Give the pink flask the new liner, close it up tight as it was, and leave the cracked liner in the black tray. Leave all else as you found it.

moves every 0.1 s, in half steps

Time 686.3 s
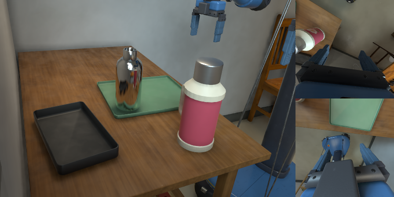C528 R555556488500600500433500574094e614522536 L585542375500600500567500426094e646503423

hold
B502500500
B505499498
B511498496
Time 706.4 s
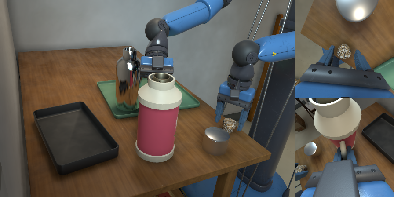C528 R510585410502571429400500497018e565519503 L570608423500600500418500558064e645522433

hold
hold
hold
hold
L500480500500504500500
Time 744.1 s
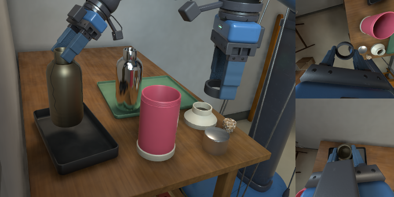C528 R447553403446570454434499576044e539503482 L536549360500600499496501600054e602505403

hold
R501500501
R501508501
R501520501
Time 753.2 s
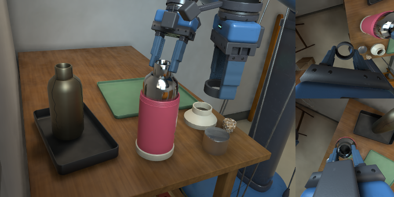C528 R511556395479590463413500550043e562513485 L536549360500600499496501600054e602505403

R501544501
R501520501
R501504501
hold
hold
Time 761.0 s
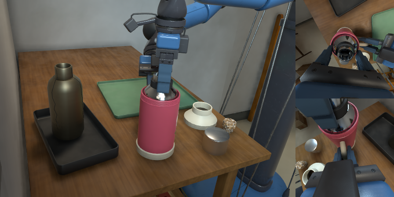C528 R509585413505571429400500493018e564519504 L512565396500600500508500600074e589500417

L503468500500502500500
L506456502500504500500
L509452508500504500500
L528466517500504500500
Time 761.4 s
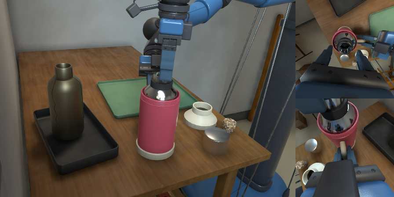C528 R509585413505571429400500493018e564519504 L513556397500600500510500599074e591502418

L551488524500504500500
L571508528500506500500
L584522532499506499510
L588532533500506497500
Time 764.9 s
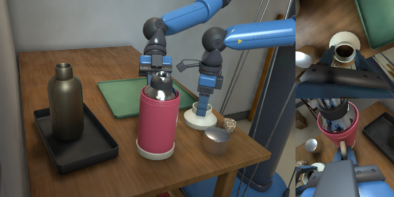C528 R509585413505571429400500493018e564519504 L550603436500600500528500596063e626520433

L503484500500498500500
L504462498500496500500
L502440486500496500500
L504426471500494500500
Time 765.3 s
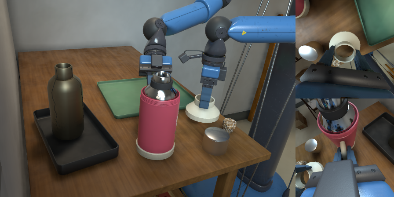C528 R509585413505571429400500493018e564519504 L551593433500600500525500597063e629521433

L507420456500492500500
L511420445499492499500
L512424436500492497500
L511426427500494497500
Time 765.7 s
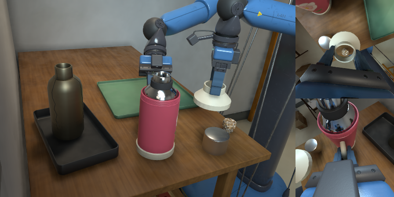C528 R509585413505571429400500493018e564519504 L553577423500600500520500598063e632521431

L505426425499494499500
L500426425499492499500
L489428428500492500500
L476428431499492501500
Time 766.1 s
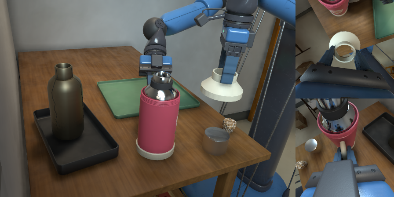C528 R509585413505571429400500493018e564519504 L552559404499600500514500599063e628520427

L461428436496492507500
L443430444495492512500
L426438456495492512500
L413448471498492506500
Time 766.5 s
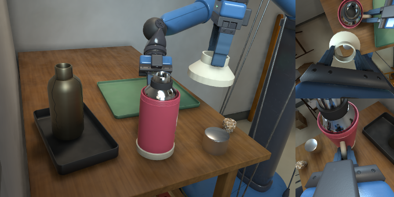C528 R509585413505571429400500493018e564519504 L538545393492600497507504600063e615516421

L406460492501494499500
L403472507502494494500
L408490517504492490500
L419510519504492490500
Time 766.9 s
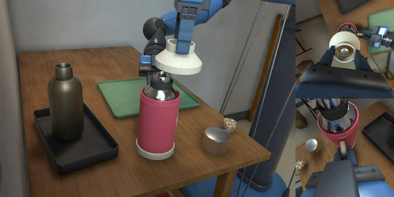C528 R509585413505571429400500493018e565519504 L517541395499600499502501600063e594504417

L444530512501494496500
L472546505500496500500
L490558502501496501500
L500558503
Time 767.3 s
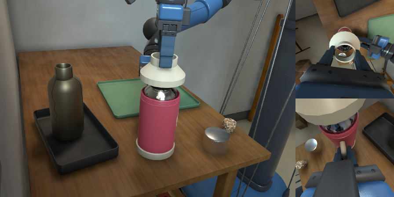C528 R509585413505571429400500493018e564519504 L511551396501600500498500600063e588499417

L503542503
L500522503
hold
hold
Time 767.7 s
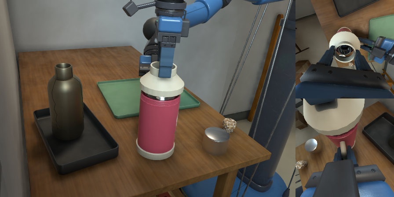C528 R509585413505571429400500493018e564519504 L511556397500600500498500600063e588500417

hold
L501500499500498500500
L500500497
L497502497
L497504497
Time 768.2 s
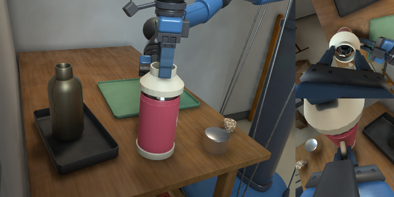C528 R509585413505571429400500493018e564519504 L511556396500600500498500600063e588499417

L499506499
L499506499
L500508500
L501510499
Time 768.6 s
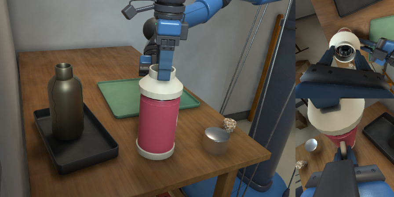C528 R509585413505571429400500493018e564519504 L511558396500600500498500600063e588499417

L501510501
L501508501
L501508501
L500510500
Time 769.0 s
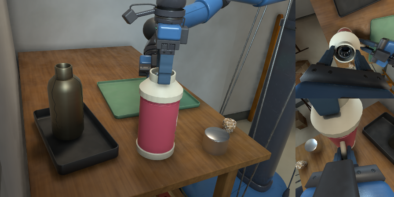C528 R509585413505571429400500493018e564519504 L511560396500600500498500600063e588499417

L500512500
R500500500 L500498500
hold
hold
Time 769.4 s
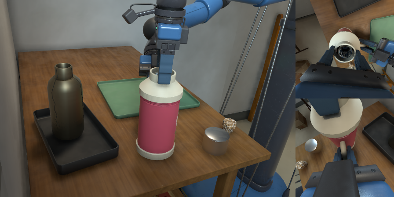C528 R509585413505571430400500493018e565519504 L511560396500600500498500600063e588499417

hold
L500500500
hold
L500500500500504500500
L500502500500514500500
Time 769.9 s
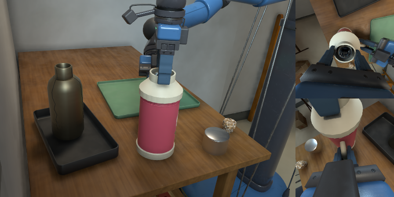C528 R509585413505571430400500493018e564519504 L511560396500600500499500600063e588499417

L497506500500522500500
L497506500500530500500
L500502500499538501500
L499500501499546501500
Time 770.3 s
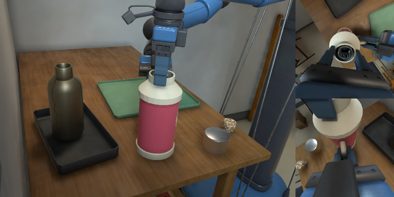C528 R509585413505571429400500493018e564519504 L511561396500600500522500598063e588499417

L500500500500560500500
L500500500500582500500
L500500500500596500500
L500502500500602500500
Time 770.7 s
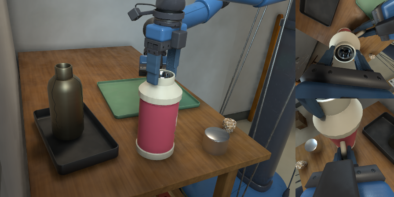C528 R509585413505571429400500493018e564519504 L511561396500600500573500569063e588499417

L500502500500602500500
L500502500500602500500
L500502500499602501500
L501500501499604501500
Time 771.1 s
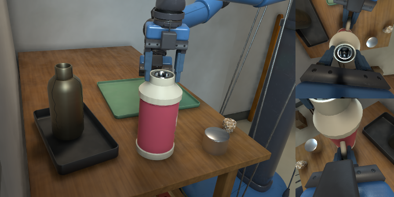C528 R510585413505571430400500493018e564519504 L511561396500600500600500497063e588499417

L501500501500602500500
L501500501500602500500
L500498500500602500500
L500498500500602500500
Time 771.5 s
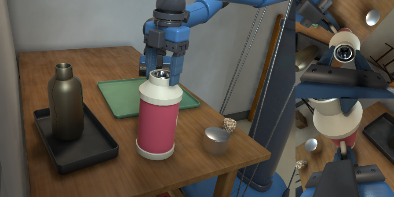C528 R510585413505571429400500493018e564519504 L511561396500600500568500427063e588499417

L500498500501604501500
L501500499501604501500
L500498500500602500500
L500498500500602500500
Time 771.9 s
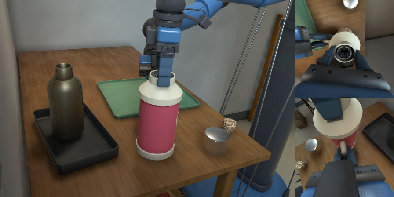C528 R510585413505571430400500493018e564519504 L511561396500600500495500400063e588499417

L501498499500602500500
L501498499500602500500
L501498499500602500500
L501498501500602500500
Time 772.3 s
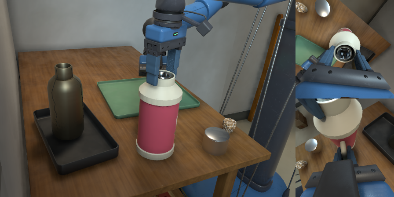C528 R509585413505571430400500493018e564519504 L511561396500600500426500433063e588499417

L500498500500602500500
L501498499500602500500
L501498499500602500500
L500498500500604500500
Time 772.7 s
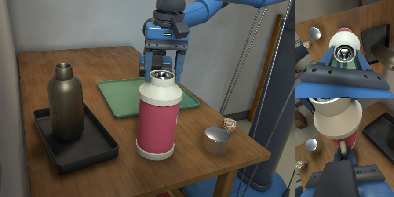C528 R509585413505571430400500493018e564519504 L511562396500600500400500506063e588499417

L500498500500604500500
L501498499500602500500
L501498499500594500514
L500498500500578500500
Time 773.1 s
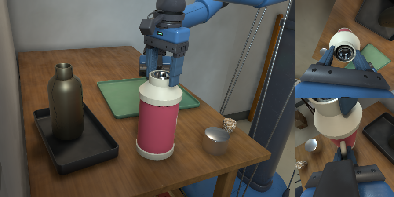C528 R509585413505571430400500493018e564519504 L511562396500600500432500574063e588499417

L500498500500554500500
L500498500500526500500
hold
hold
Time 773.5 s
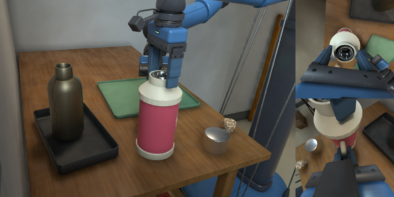C528 R509585413505571430400500493018e564519504 L511561396500600500453500588077e588499417

hold
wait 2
L501500501500476500500
L501498501500448500500
L500498500500424500500
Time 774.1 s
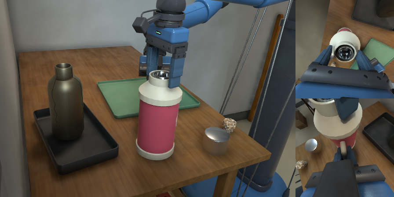C528 R509585413505571429400500493018e564519504 L511561396500600500436500577077e588499417

L500500500500406500500
L500500500500400500500
L500500500500398500500
L500500500500398500500
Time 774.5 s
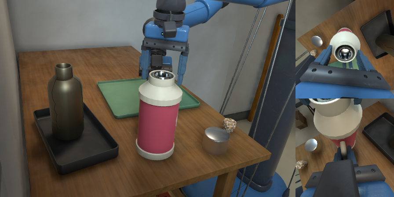C528 R509585413505571429400500493018e564519504 L511561396500600500401500513077e588499417

L500498500501398499500
L499498501501398499500
L499500501500398500500
L500500500500398500500
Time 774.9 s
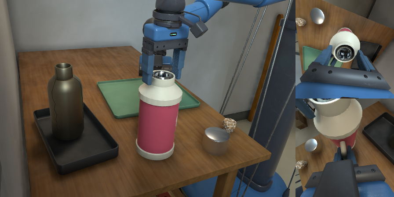C528 R509585413505571429400500493018e564519504 L511561396500600501421500439077e588499417

L500500500500396500500
L500500500500396500500
L499500501500398500500
L499500501500398500500
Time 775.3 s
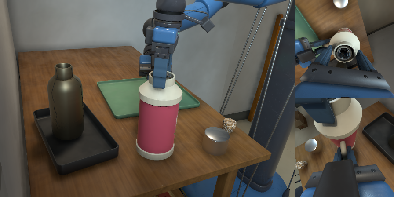C528 R509585413505571429400500493018e564519504 L511561396500600500489500401077e588499417

L500500500500398500500
L500500500500398500500
L500498500500398500500
L499498501500396500500
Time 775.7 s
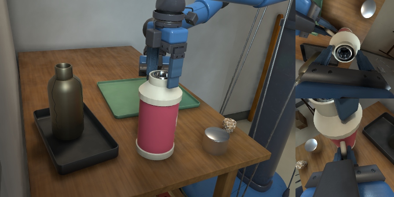C528 R509585413505571429400500493018e564519504 L511561396500600500563500422077e588499417

L500500503500396500500
L501500501500398500500
L503500500500402500460
L500500500500418500460
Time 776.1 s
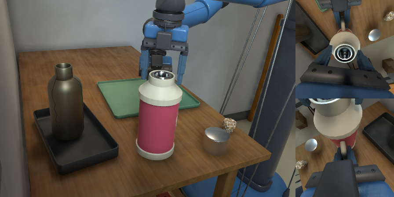C528 R509585413505571429400500493018e564519504 L511561396500600500598500480077e588499417

L500500500500438500460
L500498500500466500500
L500500500
L500500500500500500460
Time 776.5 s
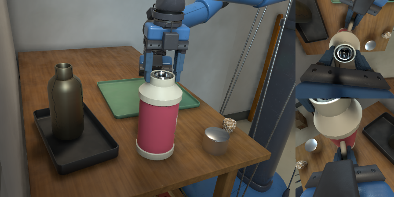C528 R509585413505571430400500493018e564519504 L511561396500600500598500519063e588499417

L500500500500500500490
L500500500500500500490
L500500500500500500490
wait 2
L500500500500524500500
L500500500500552500500
L500500500500576500500
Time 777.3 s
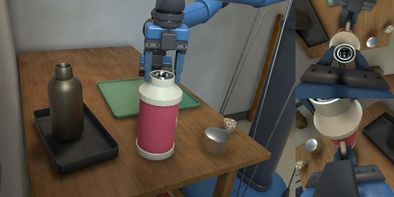C528 R509585413505571430400500493018e564519504 L511561396500600500600500500063e588499417

L500500500500594500500
L500500500500602500500
L500500500500604500500
L500500500500602500500
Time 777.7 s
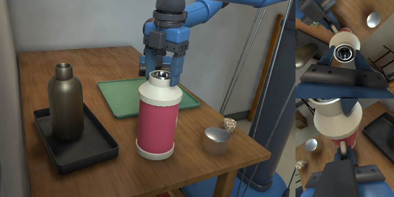C528 R509585413505571430400500493018e564519504 L511562396500600500572500431063e588499417

L500500500500602500500
L500500500500604500500
L500500500500602500500
L500500500500602500500
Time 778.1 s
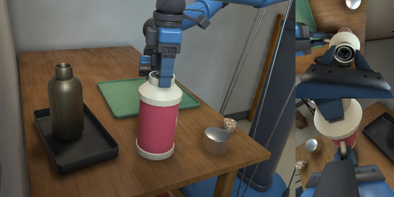C528 R509585413505571430400500493018e564519504 L511562396500600500502500400063e588499417

L500498500500604500500
L500498500500602500500
L500498500500602500500
L501498501500604500500
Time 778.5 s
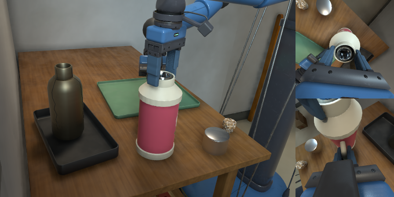C528 R509585413505571430400500493018e564519504 L511562396500600500430500429063e588499417

L501498501500604500500
L501498501500602500500
L500500500500602500500
L500500500500602500500
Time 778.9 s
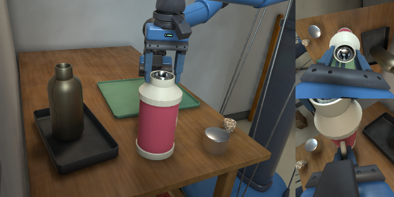C528 R509585413505571429400500493018e564519504 L511562396500600500400500500063e588499417

L500500500500604500500
L501500501500604500500
L501500501500600500514
L501500501500582500500
